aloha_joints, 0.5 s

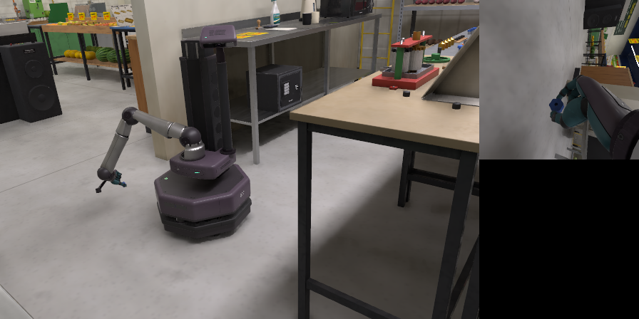R joints 81 72 24 83 -91 76 91, 106 -501 178, -66 25 -71, -36 -93 0, 16, tips 15 26 124, 16 67 125, 6 45 63, -10 43 56, -22 42 51. Torso joints 104. Base. Camera 1645 1146 1213, -81 -44 -40, -45 89 -6
[1.411, 1.261, 0.413, 1.446, -1.595, 1.320, 1.582, 0.16, 0.015, 0.026, 0.124, 0.016, 0.067, 0.125, 0.006, 0.045, 0.063, -0.010, 0.043, 0.056, -0.022, 0.042, 0.051, 0.104, 0.000, 0.000, 0.000]

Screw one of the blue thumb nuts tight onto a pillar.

[1.412, 1.259, 0.414, 1.446, -1.594, 1.321, 1.579, 0.00, 0.017, 0.047, 0.118, 0.018, 0.047, 0.118, 0.006, 0.045, 0.063, -0.010, 0.043, 0.056, -0.022, 0.042, 0.051, 0.158, 0.000, 0.000, 0.000]
